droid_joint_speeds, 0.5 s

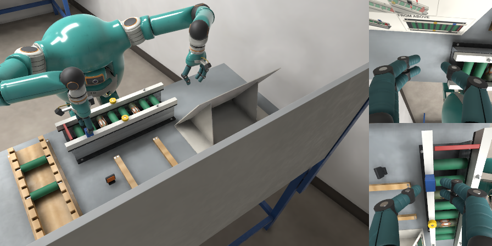R joints 124 70 -72 108 -67 99 69, 452 -162 161, -5 0 -100, -100 0 5, 33, tips 0 -25 145, 12 25 147, -12 24 147. L joints 119 88 -67 102 -70 106 -44, 469 311 192, -1 0 -100, 0 -100 0, 36, tips 0 27 146, 12 -26 147, -12 -26 147. Torso joints 388. Base. Camera 1207 -290 984, -52 40 -75, 56 82 5

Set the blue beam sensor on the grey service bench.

[-0.08, 0.00, -0.02, 0.06, -0.07, -0.08, 0.01, 0.84, 0.000, 0.011, 0.000, 0.000, -0.013, 0.000, 0.000, -0.013, 0.000, 0.00, 0.00, 0.00, 0.00, 0.00, 0.00, 0.00, 0.71, 0.000, 0.000, 0.000, 0.000, 0.000, 0.000, 0.000, 0.000, 0.000, 0.000, 0.000, 0.000, 0.000]
